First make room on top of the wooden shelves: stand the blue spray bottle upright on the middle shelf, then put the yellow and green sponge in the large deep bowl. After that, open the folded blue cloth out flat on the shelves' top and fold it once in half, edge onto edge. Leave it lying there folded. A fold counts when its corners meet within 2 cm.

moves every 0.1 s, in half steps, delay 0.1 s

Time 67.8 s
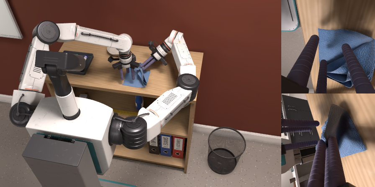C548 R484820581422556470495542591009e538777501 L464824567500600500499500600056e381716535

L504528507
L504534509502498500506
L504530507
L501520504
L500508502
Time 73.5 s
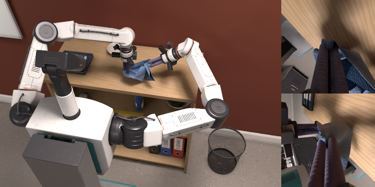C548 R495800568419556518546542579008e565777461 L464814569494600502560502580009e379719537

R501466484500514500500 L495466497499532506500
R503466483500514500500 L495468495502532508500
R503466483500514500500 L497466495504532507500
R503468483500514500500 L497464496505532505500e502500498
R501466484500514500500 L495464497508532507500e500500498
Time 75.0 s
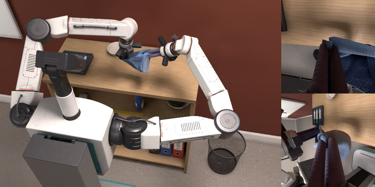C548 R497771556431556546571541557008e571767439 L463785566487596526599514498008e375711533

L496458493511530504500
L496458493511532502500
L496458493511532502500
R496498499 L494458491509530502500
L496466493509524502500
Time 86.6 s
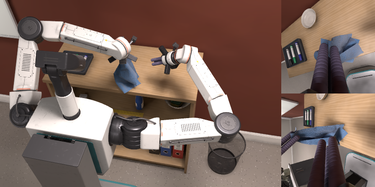C548 R501789559434559547572532561014e571770437 L463781566500576565586532461008e368709533

R538526498515482474500 L495442485510512500500
R538524496515482474500 L495440485512512499500
R536526496513482473500 L494440483512510499500e479484488
R526526499513480473500 L494440483510510498500
R513528503513480473500 L495442485510512498500
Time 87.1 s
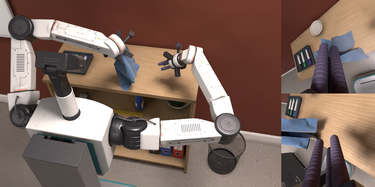C548 R512797559442568545565505576019e571769436 L463765561508569572582536456008e362704528

R499528506511480473500 L493444485510512500500
R489528506509478476500 L492444483510512498500e474494495
R485528505509478476495 L492446481510514498500e473500500
R485528507509478474500 L492446483510514498500e473500498
R485528507509480474500 L493450479508512498500
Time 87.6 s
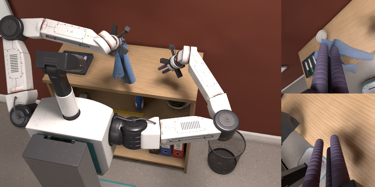C548 R511806561450577541546483587018e570770440 L462749557519562577576540449008e354701526

R485526507508482478500 L492458473506512499500
R489518504507486484500 L490474463502512500500
R492510502504490489500 L487490456498510500500
R494504499 L485502450494508501500e485502499
L485510448493508504500
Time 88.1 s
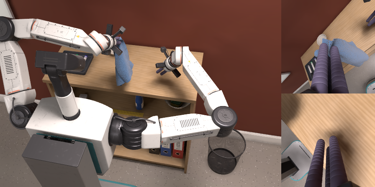C548 R508811562457582539529472591014e570771446 L460742548527560575571541442008e347699522

L487518456491508504500
L489526466492506502500
L492538479494502501500
L496548489495500503500
L497552495495500503500e511520522
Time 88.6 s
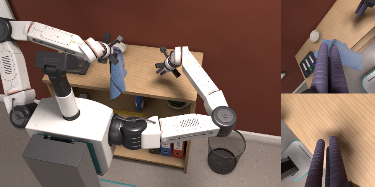C548 R508811562457582539529472591014e570771446 L457750539529565570567538436008e345699522

L497552496494500501500
L497552496494500501500
R498496498 L497546496
L495534497498500500500
L495520497498502500500
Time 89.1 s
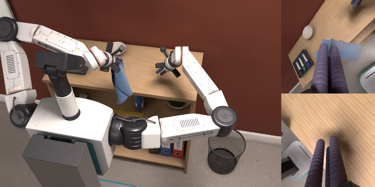C548 R508811562457582539529472591014e570771446 L457764538528569567566537435008e348703526

L496510499
hold
L498498498
hold
hold
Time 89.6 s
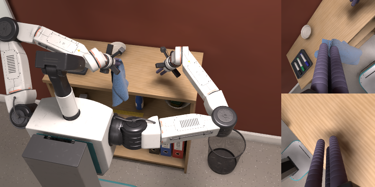C548 R508811562457582539529472591014e570771446 L457767538529569566566536434008e348704527

hold
hold
hold
hold
hold
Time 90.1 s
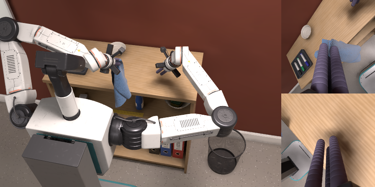C548 R508811562457582539529472591014e570771446 L457767538529569566566536434008e348704527

hold
hold
hold
hold
hold
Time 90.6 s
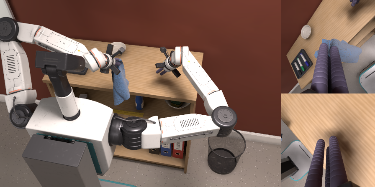C548 R508811562457582539529472591014e570771446 L457767538529569566566536434008e348704527

hold
hold
hold
hold
hold
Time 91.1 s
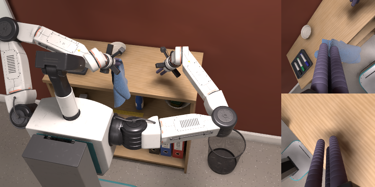C548 R508811562457582539529472591014e570771446 L457767538529569566566536434008e348704527

hold
hold
hold
hold
hold
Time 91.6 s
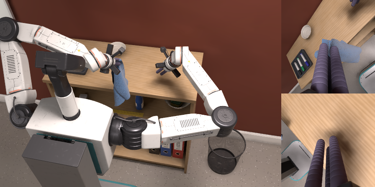C548 R508811562457582539529472591014e570771446 L457767538529569566566536434008e348704527

hold
hold
hold
hold
hold
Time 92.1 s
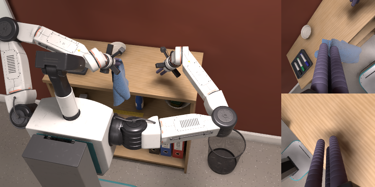C548 R508811562457582539529472591014e570771446 L457767538529569566566536434008e348704527

hold
hold
R498498498496504501500
R498500498491512504500
R498500498486518509500
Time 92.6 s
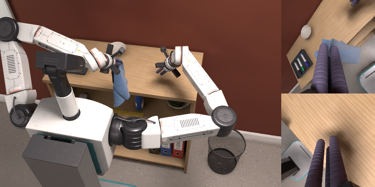C548 R509811562458582538532474591014e570771446 L457767538529569566566536434008e348704527

R498500498482522512500
R498502498480524512500
R496502499480524512500e495512517
R496500499480524512500 Le504506507
R498502498480524510500
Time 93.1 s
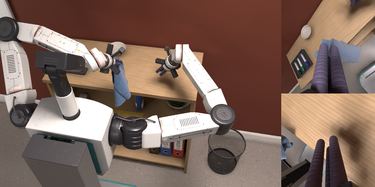C548 R508812562456584533553495585014e569772449 L457766538529569566566536434008e348704527

R498500498480524510500
R496500499480524512500
R496500499480524512500
R498500498482524512500
R498500498482524512500
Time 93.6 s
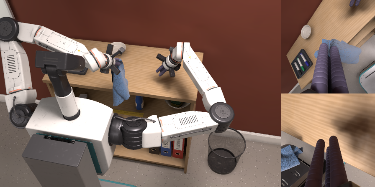C548 R508813562453584527571518569014e568773453 L457767538529569566566536434008e348705528

R498500498480526512500
R496500499480524512500
R496500499480524512500
R496500499480524512500
R496500499480524512500
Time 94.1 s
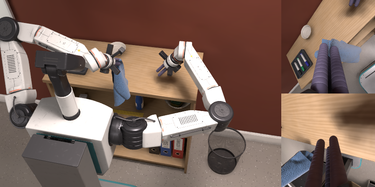C548 R508814563449583522581538544014e568774455 L457767538529569566566536434008e348705528

R496500499480524510500
R496500499480524510500
R496498499480524512500
R496500499480524512500
R498500500482524512500
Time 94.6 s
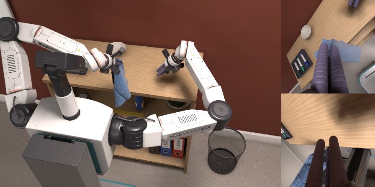C548 R507814563444581518583554515014e567774456 L457767538529569566566536434008e348705528

R496500501482524512500
R496498499480524512500
R496498499480524512500
R496498501486520509500
R496498501489514506500
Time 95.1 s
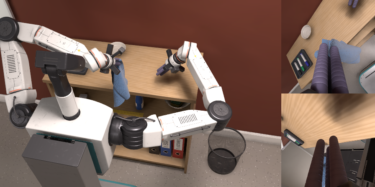C548 R507815563439578517576563486014e567775457 L457767538529569566566536434008e348704528

hold
hold
R498498498500500500500
hold
hold
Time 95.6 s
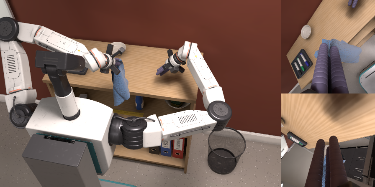C548 R507815563438577517574564480014e567776457 L457767538529569566566536434008e348704528

hold
hold
hold
R498498498500500500536
hold
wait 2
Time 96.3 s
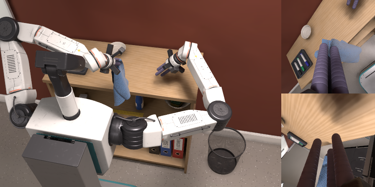C548 R507815563438577517574564480041e567776457 L457767538529569566566536434008e348705528

hold
hold
R498496498500500500535
R496496499
R496498499
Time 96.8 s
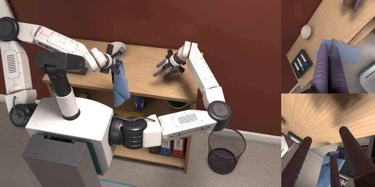C548 R507815563438577517574564480080e567776457 L457767538529569566566536434008e348705528

hold
hold
hold
R489498496 L498506500
R481498496e497508507 L498516502
R466498495e497514505 L499528506498498500500
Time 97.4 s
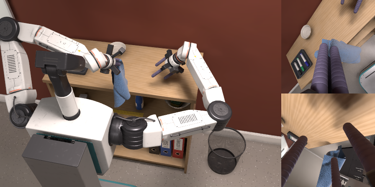C548 R505815563438577517574564480085e567776457 L457768538528569566566536434008e348705528

R456498493 L500538510
R449498492 L502542512
R447498493502500500500 L500544510e511530524
R447500491 L494542509498502500500
R447500493 L488538509
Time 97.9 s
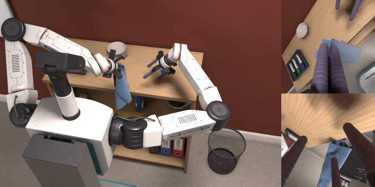C548 R493815561438577517574564480085e566778459 L458779542528570565566536434008e351710532

R447498493 L483532506498504500500
R451498492 L478530505
R464498493 L475530505500504500500
R477498497 L474528503500506500500e471534516
R487498497 L476526503498504500500e471536516
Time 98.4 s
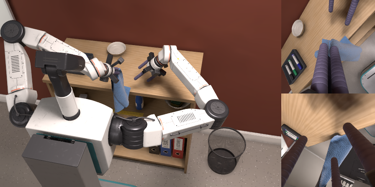C548 R481815560438577517574564480085e565779462 L453789544530571564563535431008e347716536

L478524505498504500500
L484518503
L488510501
L494504499
hold
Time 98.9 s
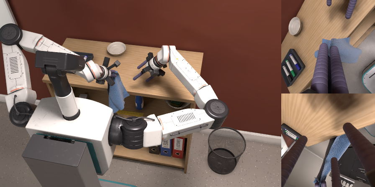C548 R481815560438577517574564480085e565779462 L449794545531572562561535429008e341722539

hold
hold
hold
hold
hold
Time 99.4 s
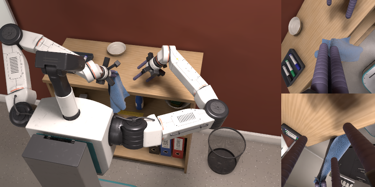C548 R481815560438577517574564480085e565779462 L449794545531572562561535429008e341722539

hold
hold
hold
hold
hold
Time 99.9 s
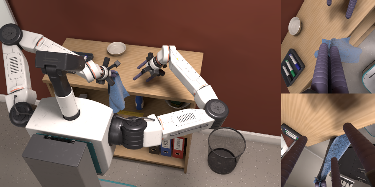C548 R481815560438577517574564480085e565779462 L449794545531572562561535429008e341722539

hold
hold
hold
hold
hold
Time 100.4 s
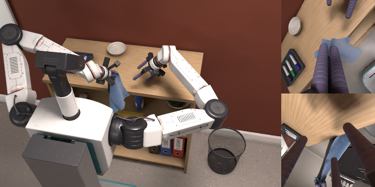C548 R481815560438577517574564480085e565779462 L449794545531572562561535429008e341722539

hold
hold
hold
hold
hold
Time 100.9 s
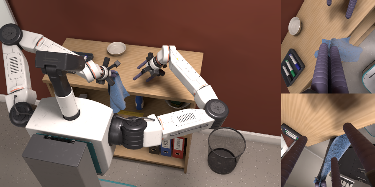C548 R481815560438577517574564480085e565779462 L449794545531572562561535429008e341722539

hold
hold
hold
hold
hold
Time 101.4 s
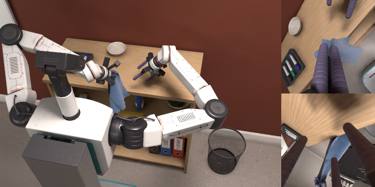C548 R481815560438577517574564480085e565779462 L449794545531572562561535429008e341722539

hold
hold
hold
hold
hold
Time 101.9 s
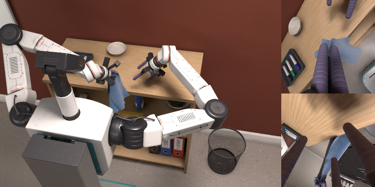C548 R481815560438577517574564480085e565779462 L449794545531572562561535429008e341722539

hold
hold
R503498505 L500490498
R508498511 L502480498
R512498518 L505466497
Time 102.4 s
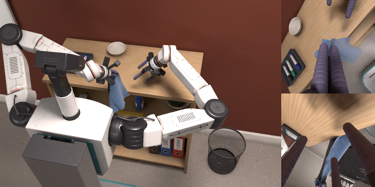C548 R481815561438577517574564480085e564779462 L449793545531572562561535429008e341722538

R515498523 L510454498
R514498519 L514450497500498500500e509480492
R509498514500500500500 L514446497e511482492
R504498507 L514450499500498500500e508482490
L515454503e511484492
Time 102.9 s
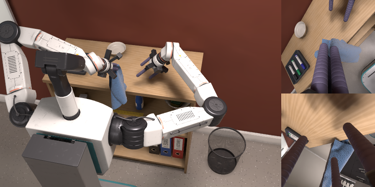C548 R485816566438577517574564480085e563779465 L453780545530572562562535430008e342716535

L519470510e514492499
L522486516e520504506
L523502522e521514512
L521512524e520520516
L510518520e510522516
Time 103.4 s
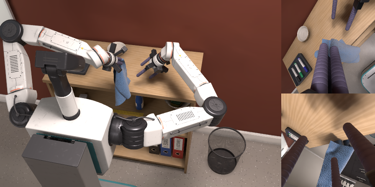C548 R485816566438577517574564480085e563779466 L460776549530572562562535430008e347714535

L497520513e499522513
L485524507e490522510
L480526504e484522510
L480526502500502500500e482522510
L480526500e482524512
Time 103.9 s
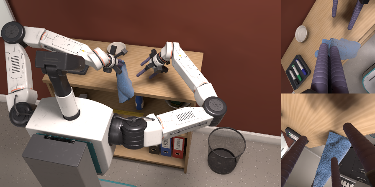C548 R485815566438577517574564480085e563779466 L458783553530572562562535430008e346719538

L480526500500502500500e482524510
L480526502
L480526502500502500500
L482522502
L486516501
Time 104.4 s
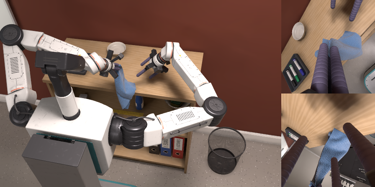C548 R485816566438577517574564480085e563779466 L453791554532572562561535428008e341724540

L489510498
L493504497
L496500499
hold
hold
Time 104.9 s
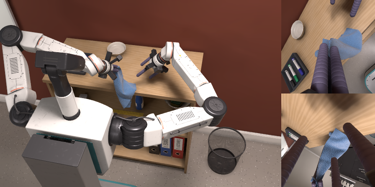C548 R485816566438577517574564480085e563779466 L451793554531572562561535428008e339726540

hold
hold
hold
hold
R493502497500508500492
